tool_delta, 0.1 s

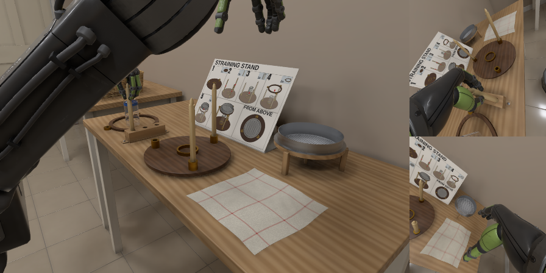R 74 -1 563, 0 100 0, 82 0 58, 96, tips 15 -12 123, 21 106 124, 4 106 125, -13 107 122, -28 104 102. L -272 224 943, 1 100 0, -97 1 25, 9, tips 15 -34 124, 24 -58 125, 6 -58 125, -10 -40 59, -21 -40 54. Base. Camera 395, 0 38 93, 100 1 0

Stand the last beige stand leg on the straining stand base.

R500500500500500500500 L501500484500500500491t500498500i500501499m500502500r500499501l500499501
